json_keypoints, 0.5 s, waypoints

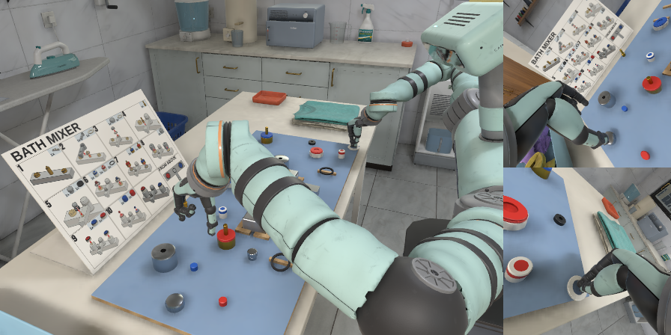R 411 -400 25, 0 0 -100, 70 -71 0, 0, tips 7 38 104, 15 39 104, 6 37 54. L 570 324 181, 0 0 -100, -98 21 0, 37, tips 13 -5 105, 12 -73 105, 5 -37 62. Base. Camera 264 759 587, 36 -79 -50, -92 -40 -3
{"right": {"points": [410.9, -400.4, 144.8, 404.1, -393.2, 24.8, 418.2, -407.4, 24.8], "thumb": [7.2, 37.6, 103.8], "index": [14.9, 38.8, 104.1], "middle": [5.5, 37.4, 54.4]}, "left": {"points": [569.6, 324.5, 301.4, 541.7, 330.4, 181.3, 597.8, 318.4, 181.4], "thumb": [12.8, -4.9, 104.6], "index": [12.4, -73.1, 105.0], "middle": [5.1, -36.5, 61.9]}, "base": [0.0, 0.0, 0.000]}

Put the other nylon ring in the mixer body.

{"right": {"points": [410.0, -401.7, 144.2, 403.3, -394.8, 24.2, 417.5, -408.9, 24.3], "thumb": [13.6, 43.9, 101.9], "index": [15.5, 35.1, 102.6], "middle": [5.5, 36.3, 60.0]}, "left": {"points": [570.6, 324.8, 300.6, 542.4, 330.7, 180.6, 598.8, 318.6, 180.6], "thumb": [13.0, -4.6, 104.6], "index": [12.4, -72.6, 105.0], "middle": [5.1, -36.5, 61.5]}, "base": [0.0, -0.1, 0.000]}
